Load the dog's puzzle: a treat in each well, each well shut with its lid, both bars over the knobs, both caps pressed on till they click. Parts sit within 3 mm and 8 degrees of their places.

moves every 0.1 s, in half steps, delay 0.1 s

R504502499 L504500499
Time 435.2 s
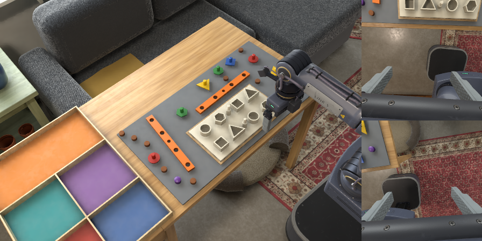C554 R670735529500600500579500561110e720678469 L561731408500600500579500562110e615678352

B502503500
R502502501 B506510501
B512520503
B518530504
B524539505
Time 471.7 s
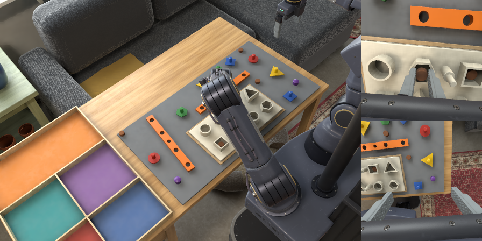C554 R585735518500600500575500566110e639678461 L519800465500600500575500566022e514693404

L500500497500502500509
hold
hold
hold
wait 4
L500490500502500501511
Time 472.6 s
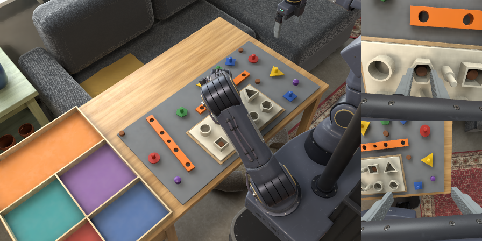C554 R585735518500600500575500566110e639678461 L519801465500600500576500565031e514693404

L500480500
L496464499
L485454495
L458456493
L433468492
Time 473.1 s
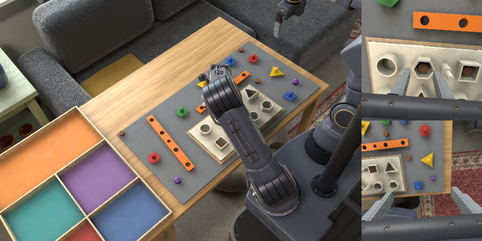C554 R585735518500600500575500566110e639678461 L516793465499600500576500565042e515690401

L411482489500498500500
L403492487
L398496483503498503500
L400498485505498504500
L396498486506496505500
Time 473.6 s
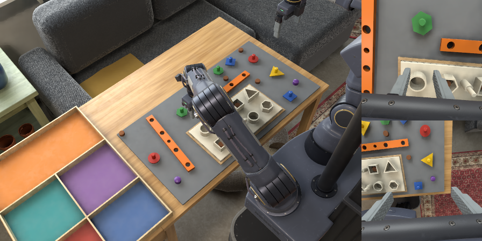C554 R585735518500600500575500566110e639678461 L493790462499600501575500566042e508692395

L397500488506496505500
L399500489505496507500
L399500492506496508500
L402500491508496507500
L399498489508494507500
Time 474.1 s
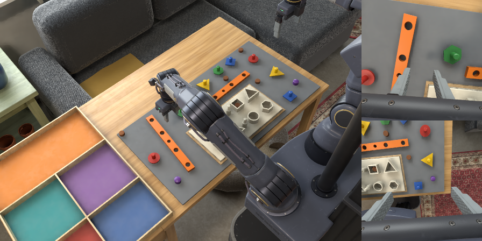C554 R585735518500600500575500566110e639678461 L466790460494600506573500569042e501696393

L401498489508496507500
L401498489506496508500
L397498488506496508500
L397498488506496505500
L400498487505496504500
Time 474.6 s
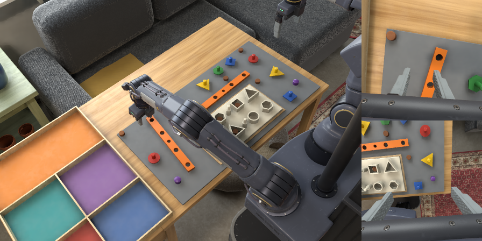C554 R585735518500600500575500566110e639678461 L437790456488599512570500572042e491706392

L401502489503496505500
L409518492
L420538494503500503500
L447558497
L474568496
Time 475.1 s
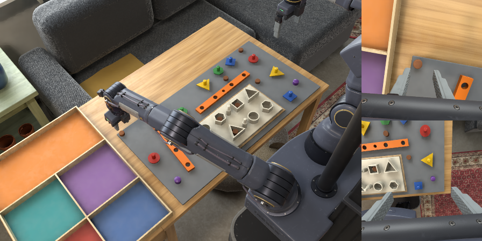C554 R585735518500600500575500566110e639678461 L417795455486598514569500573042e483719396

L491564498
L500550497
L504530498e493516499
L504516498e494510498
Le496506499
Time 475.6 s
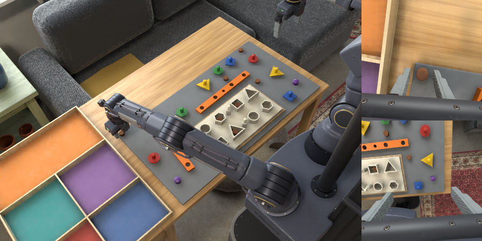C554 R585735518500600500575500566110e639678461 L415809454486598514569500573042e480728397

L503500500
hold
hold
L501498498500500500478
hold
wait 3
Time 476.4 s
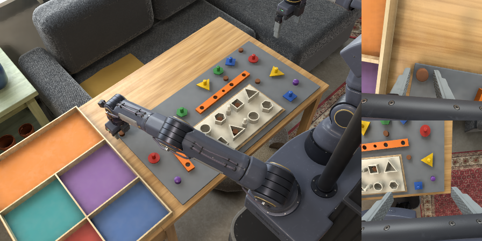C554 R585735518500600500575500566110e639678461 L415809454486598514569500573038e480728397

hold
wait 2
L501490498500500500497
L501480498
L501462498
L503448500
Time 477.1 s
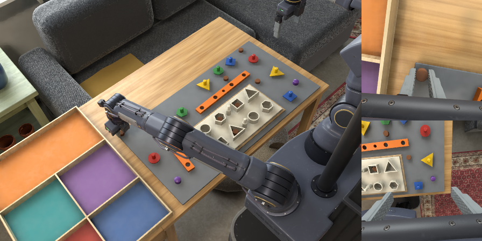C554 R585735518500600500575500566110e639678461 L415807454486598514569500573022e480727397

L510432498
L524428494
L552436495
L576456497
L591478499
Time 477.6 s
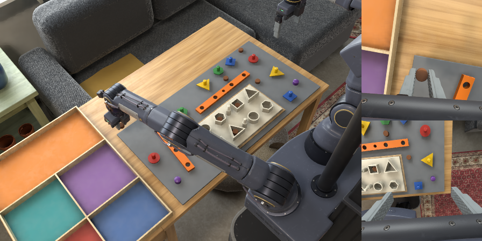C554 R585735518500600500575500566110e639678461 L420793454485598514569500573022e484716393

L596494499
L596500496
L596500493
L597498494
L602498496
